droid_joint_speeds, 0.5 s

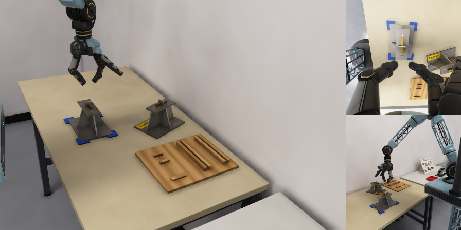R joints -31 21 14 116 -8 40 42, 489 389 1067, 5 4 -100, 99 13 5, 26, tips 0 -26 176, 30 125 157, 0 24 178, -30 125 157. Torso joints 561. Camera 269 -901 1614, 37 79 -48, 92 -39 6

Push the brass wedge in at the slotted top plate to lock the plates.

[0.01, -0.03, 0.01, -0.01, 0.01, 0.04, -0.01, 0.83, 0.000, 0.000, 0.000, 0.000, 0.000, 0.000, 0.000, 0.000, 0.000, 0.000, 0.000, 0.000, 0.000]
